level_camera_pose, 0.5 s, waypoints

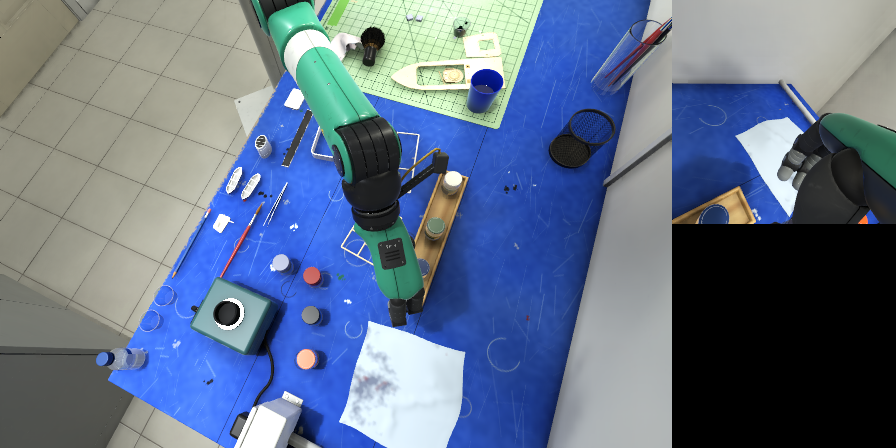R 37 635 123, 0 100 0, 18 0 -98, 50, tips 21 23 153, 30 93 155, 5 93 155. Camera 1513, -10 93 34, 99 11 0
R509659281500600500518500402050t500500500i500500500m500500500

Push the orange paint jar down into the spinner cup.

R471665252500600500530500405050m500501500
